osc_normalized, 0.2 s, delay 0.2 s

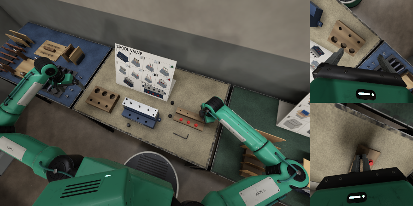R 541 -262 59, 0 0 -100, -91 -42 0, 8. L 432 518 231, 0 0 -100, -37 93 0, 110. Base. Camera 209 -113 942, 36 18 -92, 31 -95 -7

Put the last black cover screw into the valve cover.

[-0.002, -0.003, 0.112, 0.000, 0.000, 0.000, 1.00, 0.000, 0.000, 0.000, 0.000, 0.000, 0.000, -0.99, 0.000, 0.000, 0.000]
